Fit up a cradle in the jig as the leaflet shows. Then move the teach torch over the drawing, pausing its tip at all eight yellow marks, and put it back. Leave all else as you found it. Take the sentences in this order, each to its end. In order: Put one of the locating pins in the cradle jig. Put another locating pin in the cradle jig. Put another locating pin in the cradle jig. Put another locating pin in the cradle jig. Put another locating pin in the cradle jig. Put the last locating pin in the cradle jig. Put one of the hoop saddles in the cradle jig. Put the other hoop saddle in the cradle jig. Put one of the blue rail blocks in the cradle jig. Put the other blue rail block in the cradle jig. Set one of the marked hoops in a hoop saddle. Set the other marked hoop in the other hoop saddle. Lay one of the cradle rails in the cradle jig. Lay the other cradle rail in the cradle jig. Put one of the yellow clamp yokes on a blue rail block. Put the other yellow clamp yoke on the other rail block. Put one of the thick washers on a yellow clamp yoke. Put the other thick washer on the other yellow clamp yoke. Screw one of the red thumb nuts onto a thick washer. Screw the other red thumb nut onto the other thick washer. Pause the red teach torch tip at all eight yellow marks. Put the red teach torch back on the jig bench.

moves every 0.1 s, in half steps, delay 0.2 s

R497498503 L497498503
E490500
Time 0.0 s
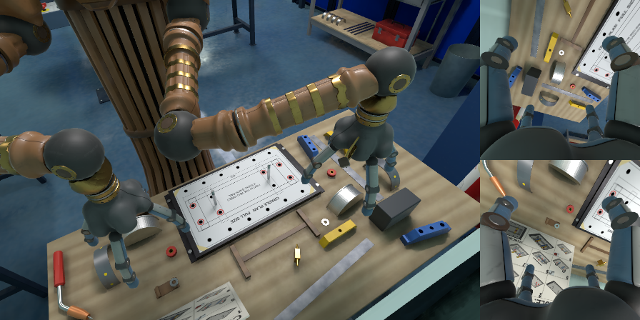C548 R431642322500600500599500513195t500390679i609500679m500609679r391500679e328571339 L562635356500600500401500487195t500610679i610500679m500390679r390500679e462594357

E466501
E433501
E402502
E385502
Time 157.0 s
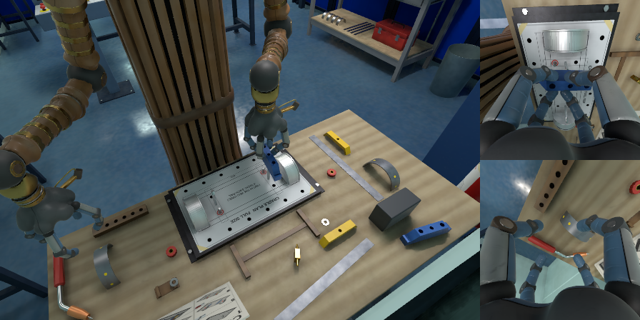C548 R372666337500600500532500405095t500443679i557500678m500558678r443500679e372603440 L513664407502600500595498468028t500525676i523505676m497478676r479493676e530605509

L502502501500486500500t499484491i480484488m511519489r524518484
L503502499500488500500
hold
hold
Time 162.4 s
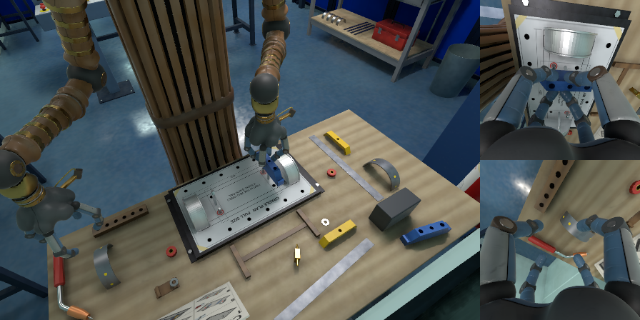C548 R372666337500600500532500405095t500443679i557500678m501558678r443500679e372603440 L513673407502600500598498480027t500524676i523506676m496478676r479492675e529605509

L502512501
L502510501t499485492i480487488m507521488
L502510501
L503510499
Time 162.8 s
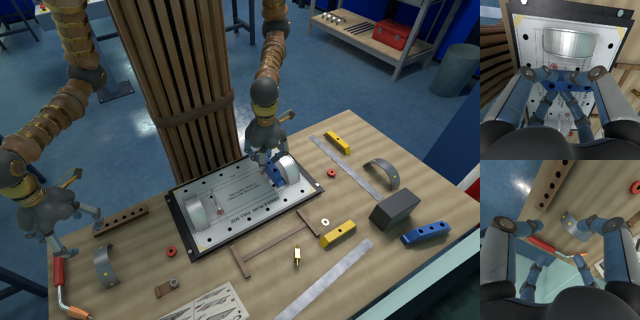C548 R372666337500600500532500405095t500443679i557500678m500558678r443500679e372603440 L513676407502600500598498480027t500524676i523506676m496478676r479492675e529605509

L501510498
L500510500
L500510500
L500510500
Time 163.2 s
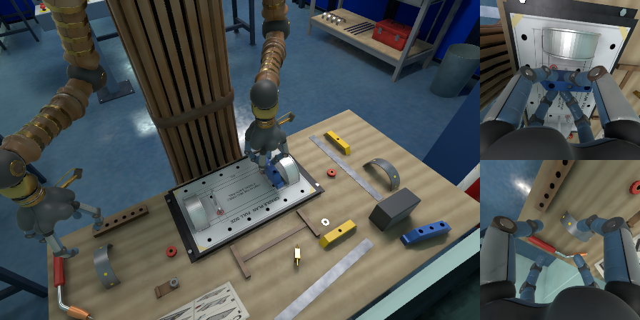C548 R372666337500600500532500405095t500443679i557500678m501558678r443500679e372603440 L513678407502600500598498480027t500524676i523506676m497477676r479492675e529605509

L500508500t499485492r523516486
L502508501
L503508499
L500510500
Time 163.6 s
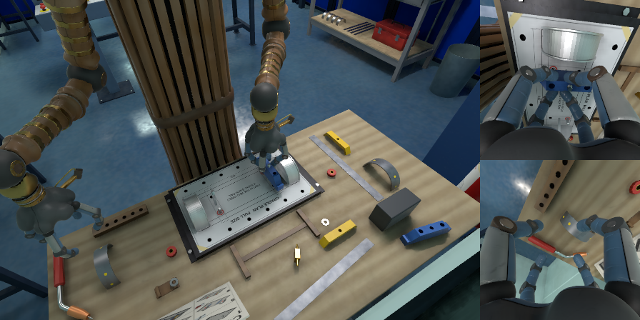C548 R372666337500600500532500405095t500443679i557500678m501558678r443500679e372603440 L513680407502600500598498480027t500524676i523506676m497477676r479492675e529605509

L500510500
L501510498t499485492i479486488
L501510498
L501510498
